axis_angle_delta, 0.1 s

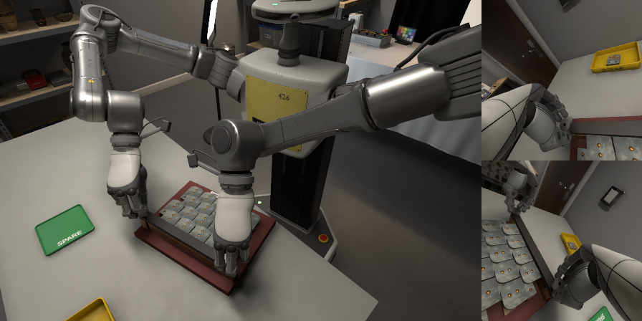R 593 -66 90, 0 0 -100, 80 60 0, 17, tips 16 34 134, 27 68 136, 7 66 135, -11 47 60. L 563 187 92, 0 -1 -100, -80 -60 1, 26, tips 15 -30 134, 26 -71 135, 7 -72 135, -11 -43 71. Base. Camera 771 408 589, -58 -50 -64, -63 78 -4

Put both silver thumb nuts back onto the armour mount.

right position: 0.0 0.0 -0.1; gripper: 0.2; thumb: -0.1 1.1 -0.3; index: -0.1 -0.5 -0.1; middle: 0.0 -0.5 -0.2; ring: 0.0 0.0 0.0
left position: 0.0 0.0 -0.1; rotation: 0.00 0.12 0.99 0.5; gripper: 2.9; thumb: 0.0 0.2 0.0; index: 0.0 -0.2 0.0; middle: -0.1 -0.2 0.0; ring: 0.0 0.0 0.0
base: 0.0 0.0 0.0
